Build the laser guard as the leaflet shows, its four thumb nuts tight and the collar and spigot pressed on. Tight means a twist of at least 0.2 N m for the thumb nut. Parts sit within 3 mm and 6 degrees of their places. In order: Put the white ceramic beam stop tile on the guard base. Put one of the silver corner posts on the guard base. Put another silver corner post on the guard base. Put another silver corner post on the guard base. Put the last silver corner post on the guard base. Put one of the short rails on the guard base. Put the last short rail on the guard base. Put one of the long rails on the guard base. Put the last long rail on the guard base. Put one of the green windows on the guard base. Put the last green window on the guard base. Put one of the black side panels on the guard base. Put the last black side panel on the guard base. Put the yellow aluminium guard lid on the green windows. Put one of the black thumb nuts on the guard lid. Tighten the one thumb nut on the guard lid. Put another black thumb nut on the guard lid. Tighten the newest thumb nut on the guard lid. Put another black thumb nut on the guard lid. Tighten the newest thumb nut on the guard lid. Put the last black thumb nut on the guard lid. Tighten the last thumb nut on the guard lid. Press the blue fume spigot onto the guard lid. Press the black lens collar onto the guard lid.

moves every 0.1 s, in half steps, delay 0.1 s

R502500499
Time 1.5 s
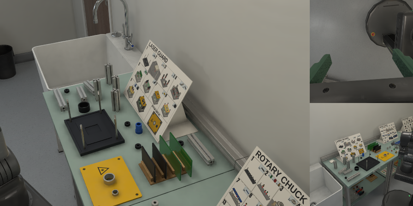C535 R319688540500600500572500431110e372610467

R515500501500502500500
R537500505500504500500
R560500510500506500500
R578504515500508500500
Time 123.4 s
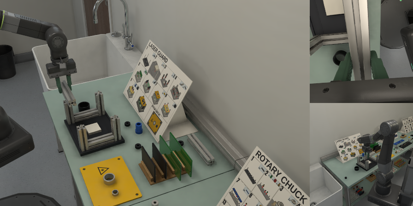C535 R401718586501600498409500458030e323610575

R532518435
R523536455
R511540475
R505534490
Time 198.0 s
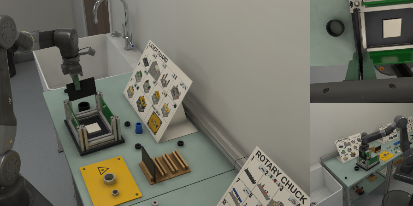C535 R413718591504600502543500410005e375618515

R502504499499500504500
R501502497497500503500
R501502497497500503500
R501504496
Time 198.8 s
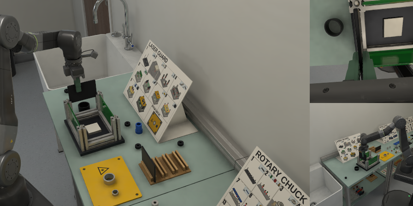C535 R413721591500600500543500410005e377619518

R501508497
R501518497
R499530498
R499536498
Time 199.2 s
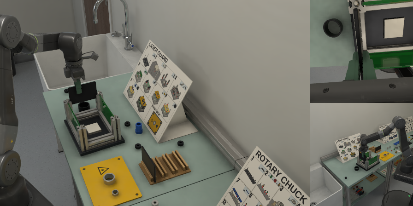C535 R413724591500600500543500410005e377620519

R497538499
R497536499
R499534496
R499530496
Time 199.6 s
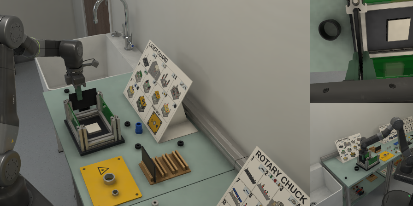C535 R413732591500600500543500410005e378622523

R501520496
R501514496
R501510496
R499508496
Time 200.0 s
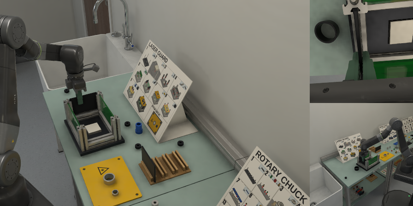C535 R413737591500600500543500410005e379623525

R499506498
R501506497
R501506497
R501506497
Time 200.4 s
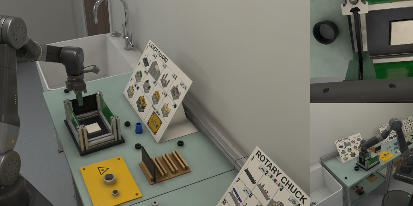C535 R413739591500600500543500410005e379624526

hold
R499500498
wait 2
R499500498501500502518
hold
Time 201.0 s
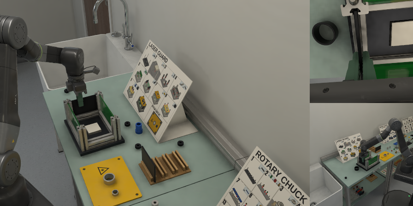C535 R413740591500600500543500410005e379624527

hold
hold
hold
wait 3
R499476496
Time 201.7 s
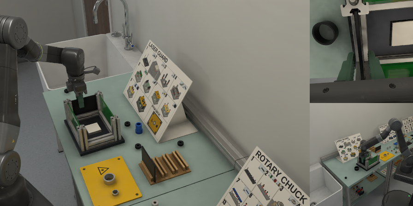C535 R413740591499600500543500410023e379624527

R498450494
R499428492
R504422486500498500500
R522440472500486500500
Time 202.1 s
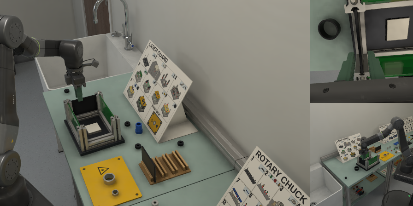C535 R413729590500600500543500410023e378621522

R538466456500472500500
R549488444500466500500
R554498439500466500500
R555502436499466498500
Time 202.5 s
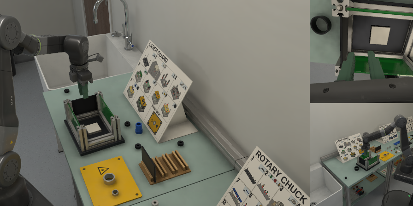C535 R421722582499600500558501418023e379618514

R553500437499466498500
R553500435500466500500
R553500435500466500500
R553500435499466498500
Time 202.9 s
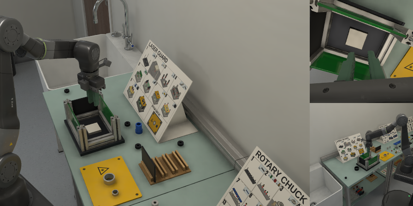C535 R434723567499600500579501438023e382616508

R553498437499466498500
R553498437500466500500
R556500438500466500500
R556500440499466498500
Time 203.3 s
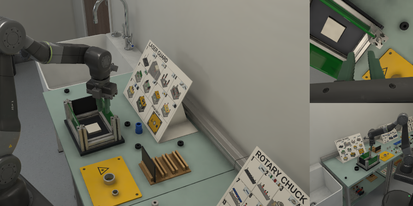C535 R446723554499600501592501461023e386616503

R555498442497466499500
R551498442497466499500
R549502438500466500500
R551504435500466500500
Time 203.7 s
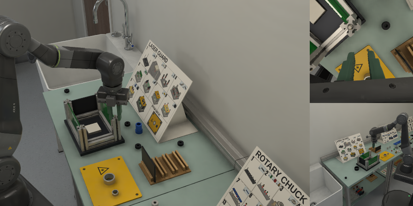C535 R458723541500600500599500486023e390616500

R553502437499466498500
R552500439499466498500
R552500439499466498500
R554500439500466500500
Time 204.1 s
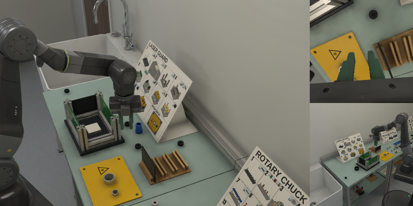C535 R470724528500600500599500511023e396617497

R556502438500466500500
R556508438497468499500
R552516439497472499500
R543530444500484500500
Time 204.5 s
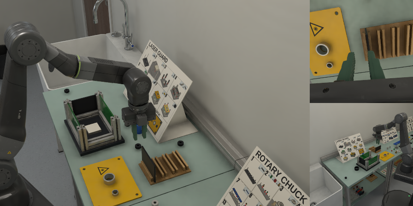C535 R482725514499600499594501535023e404619495

R535538451
R524534463499500498500
R515526474
R505512488
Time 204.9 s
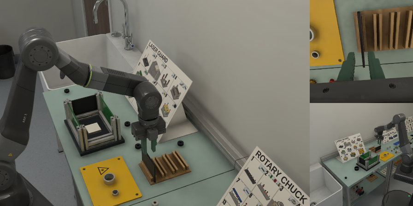C535 R489732506499600500592501540023e413622493

hold
R497498499
hold
hold
hold
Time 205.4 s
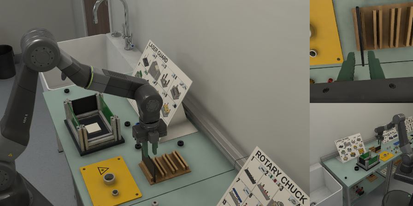C535 R490734504500600500592500539023e414623493

R497498503
R495498504
hold
hold
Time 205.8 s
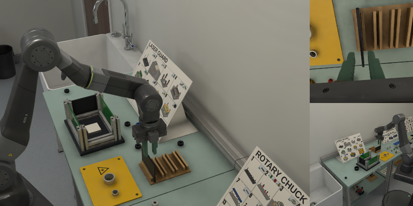C535 R490734504500600500592500539023e414623493

hold
R497510499
R496522501
R497532503
R497538503
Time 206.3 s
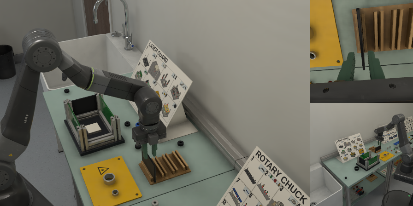C535 R490736504500600500592500539023e415624494

R496542499
R495538497
R497528497
R497518499
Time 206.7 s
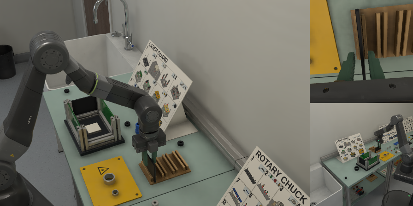C535 R489746505500600500592500539023e419626495

R497508499
R496502499
hold
hold
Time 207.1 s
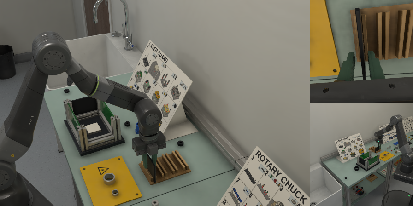C535 R489748504500600500592500539023e421627496

R498498501
R501498502
R501498502
R501498502
hold
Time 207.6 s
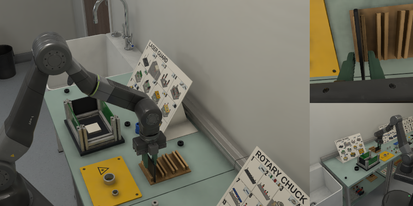C535 R490748505500600500592500539023e421628496

hold
hold
R497498499500500500478
hold
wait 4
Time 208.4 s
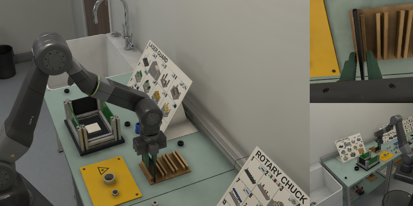C535 R490748505500600500592500539006e421628496

hold
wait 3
R498476501
R498452501
R497426499
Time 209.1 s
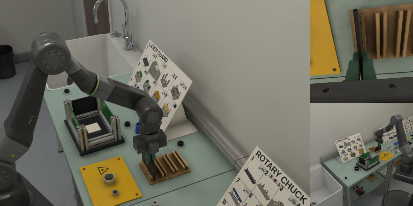C535 R490745505500600499592501539005e420627496

R495410497
R494404500
R496404501
R496408501
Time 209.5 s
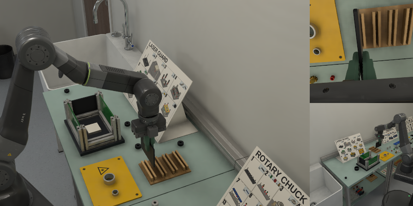C535 R489726505500600500592500539005e411622492

R494414502500502500500
R485438511500512500500
R473462519500522500500
R462484527502528499500
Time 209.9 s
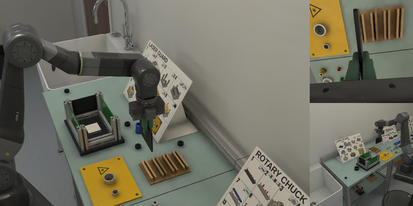C535 R488710506500600500594500534005e403618490

R459494530502530499500
R457496531502532499500
R455496531502534499500
R455496531502532499500
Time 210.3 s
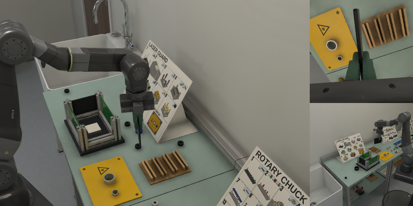C535 R479709513501600500599499511005e396616490

R457496529503532501500
R459496528503532501500
R459494530502532499500
R457496531500532500500
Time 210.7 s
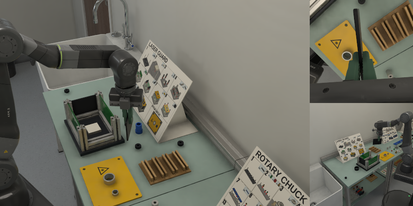C535 R470708519501600502599499486005e390614489

R457498531500532500500
R457500529502534499500
R457498529502534499500
R455498529502532499500
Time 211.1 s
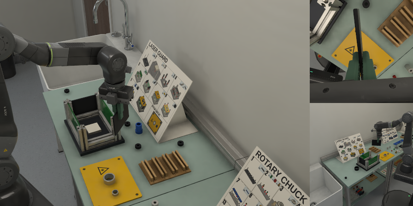C535 R461708526502600502592499462005e384612488

R458498532503532501500
R457498531503532501500
R459500530502532499500
R459500530502532499500
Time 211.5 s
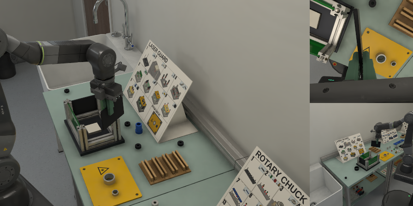C535 R453708532502600502582499443005e379611487

R459498530502532499500
R459498530502532499500
R459498530502532499500
R457498531502534499500
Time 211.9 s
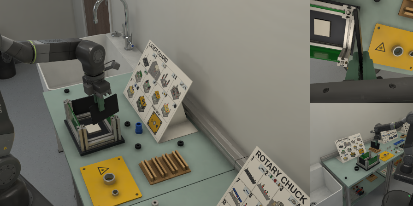C535 R443708539504600502563499423005e375611486

R457498529503532501500
R465510522503526501500
R475526514500518500500
R486532509500510500500
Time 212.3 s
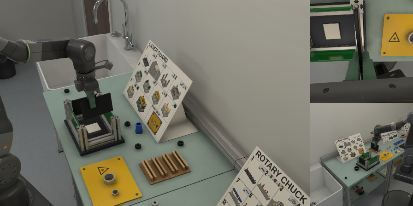C535 R436709544504600502547500412005e373611485

R492528502
R498516501
hold
hold
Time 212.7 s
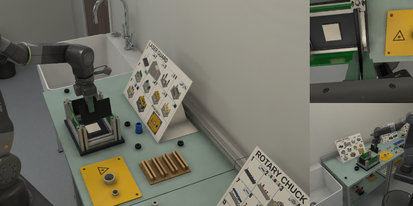C535 R434715546504600502543500410005e374611488

R499498498
hold
hold
hold
R501500497
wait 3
R499502498
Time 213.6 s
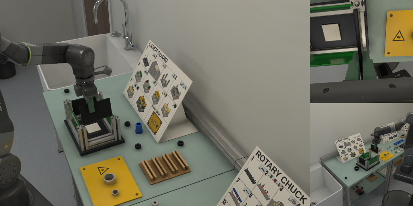C535 R434715545504600502543500410005e374611488

R499506498
R500508500
R502508499
R502508499
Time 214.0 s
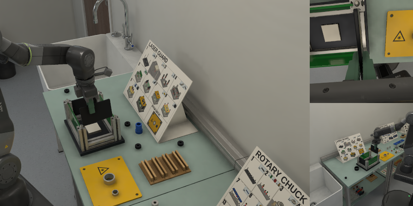C535 R434716546504600502543500410005e374611488

R499508498
R499510498
R500508500
R500504500
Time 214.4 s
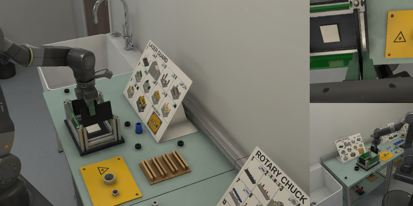C535 R434719545504600502543500410005e375611489

hold
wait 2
R500500500499498503500
R502502499497498505500
R502502499497500505500
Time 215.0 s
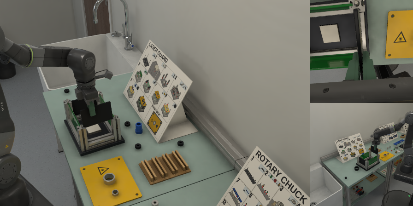C535 R434719546504600502543500410005e376611490

R502502499497502505500
R502504499
R500506500
R500508500
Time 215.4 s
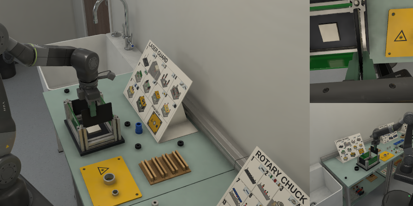C535 R435720546500600500543500410005e378612492

hold
hold
hold
R499508498
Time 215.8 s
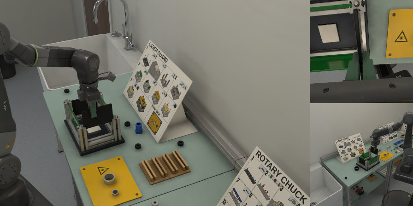C535 R435721546500600500543500410005e378612493

R499520498
R499530498
R501534497
R501536497500500500500
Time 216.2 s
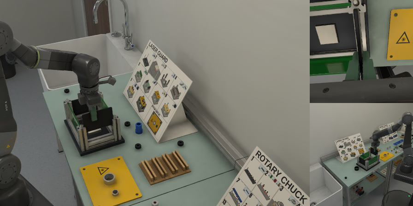C535 R435726546500600500543500410005e379613495

R499536496
R496534495
R496530495
R499524496
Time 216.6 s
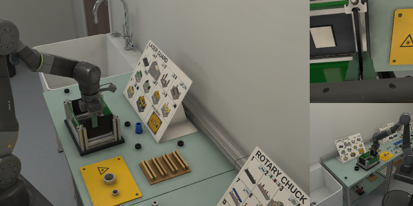C535 R435734546500600501543501410005e382614499

R499516498498500501500
R499510498
R499508498
R497508499
